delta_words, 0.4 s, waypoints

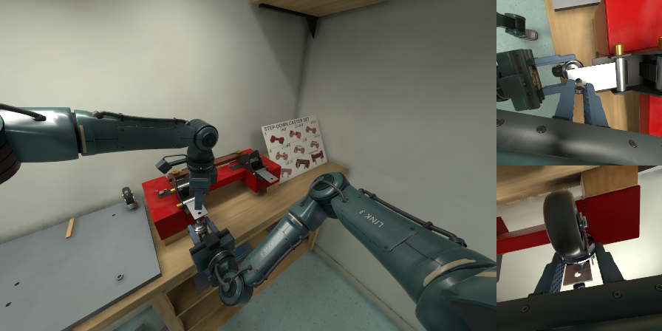R -150 421 342, -60 0 80, -80 0 -60, 43. L -145 342 357, -18 98 -5, -25 0 97, 14. Base. Head -15 31. Camera 520, 0 52 86, 100 0 0

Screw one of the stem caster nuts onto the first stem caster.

R right 7 up 1 away 11 ccw 1 close 9 L up 1 tipaway 0 close 14 B500500500
